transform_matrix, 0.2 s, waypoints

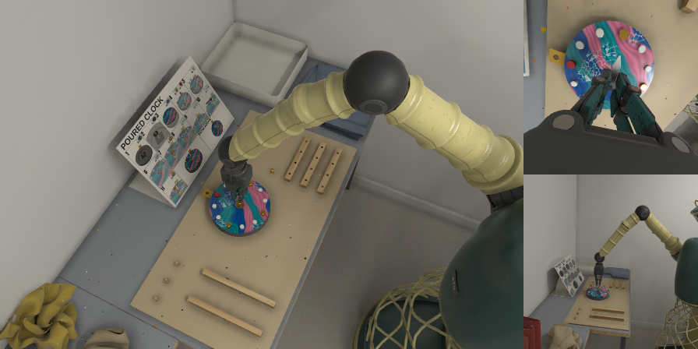R 774 -279 119, -1 0 -100, -96 28 1, 11. Base. Camera 616 369 1336, 7 -51 -86, -99 -11 -1
matrix: -0.275 -0.961 -0.007 0.774 -0.961 0.275 -0.003 -0.279 0.004 0.006 -1.000 0.119; gripper: 0.011
base: 0.000 0.000 0.000

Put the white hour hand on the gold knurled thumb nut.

matrix: -0.275 -0.961 -0.007 0.776 -0.961 0.275 -0.003 -0.276 0.005 0.006 -1.000 0.115; gripper: 0.000
